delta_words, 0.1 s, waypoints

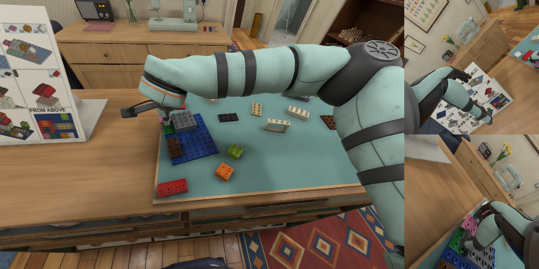R -92 312 310, 0 100 -1, -29 1 96, 13, tips 14 21 90, 15 58 91, 5 37 56. L -322 13 208, 0 100 0, 14 0 -99, 81, tips 13 10 103, 18 -89 104, 3 -90 105. Base. Head -9 32. Camera 345, 4 77 64, 100 -5 0

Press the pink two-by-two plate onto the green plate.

R down 5 away 1 tipaway 0 close 4t499502499i501497499m500500500 L right 0 tipaway 0 B500500500 E501498
